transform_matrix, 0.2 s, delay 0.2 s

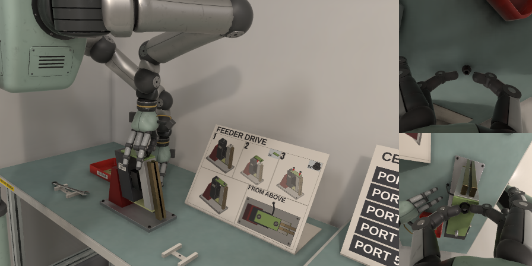R 348 -94 208, 0 0 -100, -92 -40 0, 14, tips 0 -18 129, 23 84 142, 0 14 130, -23 81 144. L 532 53 22, -2 -1 -100, 82 57 -2, 24, tips 0 22 129, 23 -102 129, 0 -20 131, -23 -102 129. Base. Camera -307 -938 598, 70 66 -28, 70 -71 6
right matrix: 0.396 -0.918 0.002 0.348 -0.918 -0.396 0.003 -0.094 -0.002 -0.003 -1.000 0.208; gripper: 0.014; thumb: 0.000 -0.018 0.129; index: 0.023 0.084 0.142; middle: 0.000 0.014 0.130; ring: -0.023 0.081 0.144
left matrix: -0.575 0.818 -0.020 0.532 0.818 0.575 -0.015 0.053 0.000 -0.025 -1.000 0.022; gripper: 0.024; thumb: 0.000 0.022 0.129; index: 0.023 -0.102 0.129; middle: 0.000 -0.020 0.131; ring: -0.023 -0.102 0.129
base: 0.000 0.000 0.000

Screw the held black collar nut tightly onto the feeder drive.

right matrix: -0.365 -0.931 0.001 0.349 -0.931 0.365 0.001 -0.093 -0.001 -0.001 -1.000 0.207; gripper: 0.000; thumb: 0.000 -0.008 0.124; index: 0.023 0.079 0.144; middle: 0.000 0.001 0.124; ring: -0.023 0.079 0.145
left matrix: -0.576 0.817 -0.019 0.534 0.818 0.576 -0.015 0.053 -0.002 -0.024 -1.000 0.024; thumb: 0.000 0.021 0.129; index: 0.023 -0.102 0.130
